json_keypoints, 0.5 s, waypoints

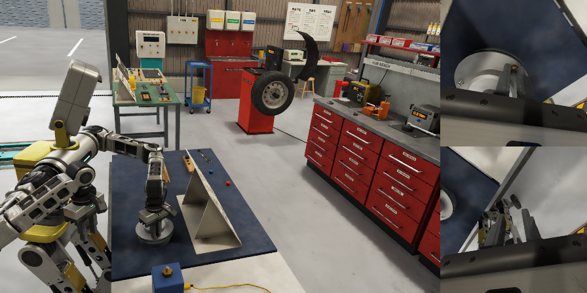R 263 -332 231, 0 0 -100, -35 -94 0, 29. L 415 -121 67, 1 0 -100, -66 -75 -1, 12. Base. Camera 657 -1073 886, -2 91 -41, 100 5 6
{"right": {"points": [263.3, -332.4, 351.3, 271.8, -309.3, 231.2, 254.8, -355.7, 231.3]}, "left": {"points": [414.6, -121.7, 187.2, 404.7, -133.4, 67.1, 425.9, -109.4, 67.3]}, "base": [0.0, 0.0, 0.000]}

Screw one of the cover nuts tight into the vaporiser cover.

{"right": {"points": [263.5, -331.8, 351.2, 272.0, -309.0, 231.1, 255.1, -355.5, 231.2]}, "left": {"points": [415.0, -121.9, 187.2, 404.9, -129.9, 67.1, 426.6, -113.7, 67.3]}}
